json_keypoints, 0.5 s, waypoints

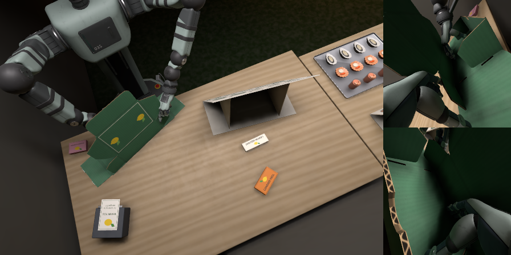R 473 -148 795, 4 2 -100, 80 60 5, 81, tips 10 -10 102, 18 89 104, 4 87 106, -10 89 103. L 471 65 830, 19 -12 -98, -51 84 -20, 59, tips 13 10 103, 13 -86 105, 5 -36 62, -9 -34 56. Base. Camera 928 -10 1732, -33 15 -93, 54 84 -6
{"right": {"points": [467.5, -150.8, 914.7, 432.6, -178.2, 792.4, 513.1, -118.0, 797.3], "thumb": [10.0, -9.9, 102.1], "index": [17.7, 88.8, 104.4], "middle": [4.0, 87.2, 105.9], "ring": [-10.3, 88.5, 102.8]}, "left": {"points": [449.0, 79.3, 947.1, 451.2, 98.4, 822.3, 491.3, 32.1, 837.9], "thumb": [12.8, 10.4, 103.2], "index": [12.5, -86.0, 104.8], "middle": [4.9, -36.5, 62.3], "ring": [-8.6, -33.8, 55.8]}, "base": [0.0, 0.0, 0.000]}

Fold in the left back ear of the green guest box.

{"right": {"points": [469.2, -150.0, 909.2, 433.2, -177.1, 787.1, 513.7, -117.0, 791.5], "thumb": [16.8, -6.4, 103.1], "index": [17.6, 88.0, 104.4], "middle": [3.0, 92.7, 105.9], "ring": [-10.8, 91.5, 101.3]}, "left": {"points": [454.4, 50.9, 947.7, 465.0, 76.3, 823.9, 499.0, 3.1, 839.0], "thumb": [12.6, 10.0, 103.2], "index": [20.7, -93.4, 102.5], "middle": [5.1, -36.1, 62.4], "ring": [-8.6, -33.8, 55.7]}, "base": [-0.1, 0.0, 0.000]}
